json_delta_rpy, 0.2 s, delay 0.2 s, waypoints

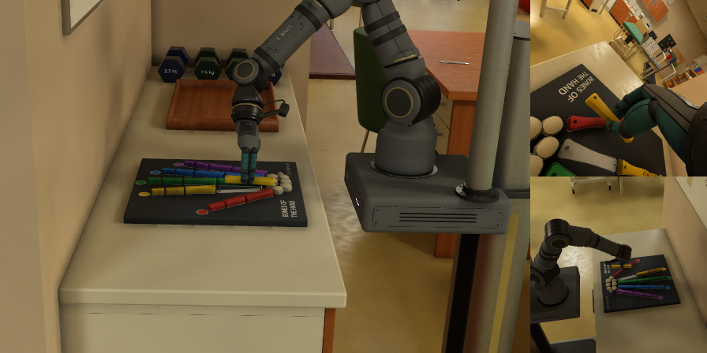R 407 127 65, 1 5 -100, 9 99 5, 11, tips 13 25 104, 17 49 105, 4 49 105. Base. Camera 466 1688 658, -5 -93 -35, -100 4 4

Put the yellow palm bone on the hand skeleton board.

{"arm": {"position": {"x": 16.0, "y": -42.4, "z": -8.5}, "rotation": {"roll": -0.2, "pitch": 0.5, "yaw": 15.6}, "grip": 0.00, "thumb": {"thumb_x": 0.4, "thumb_y": 8.3, "thumb_z": -2.1}, "index": {"index_x": -0.2, "index_y": -5.8, "index_z": -2.0}, "middle": {"middle_x": 0.4, "middle_y": -2.2, "middle_z": -1.2}}, "base": {"forward": 0.0, "left": -0.6, "turn_left": 0.0}}
